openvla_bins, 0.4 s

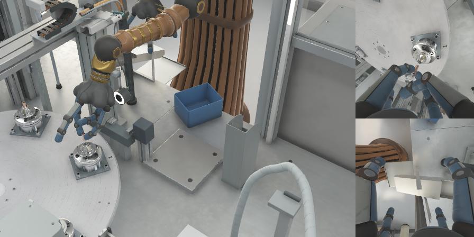R -122 -358 1949, 1 74 67, -100 6 -5, 195, tips 0 -110 179, 109 0 179, 0 109 179, -109 0 179. L -298 44 1443, -31 90 30, 51 -11 86, 59, tips 0 -32 132, 13 0 180, 0 -110 179, -13 -1 180. Camera 1280, -1 -74 -67

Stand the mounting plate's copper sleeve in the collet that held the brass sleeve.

128 128 128 128 128 128 255 128 128 128 128 128 128 128 128 128 128 128 128 127 132 132 128 128 128 77 128 128 128 128 128 128 128 128 128 128 128 128
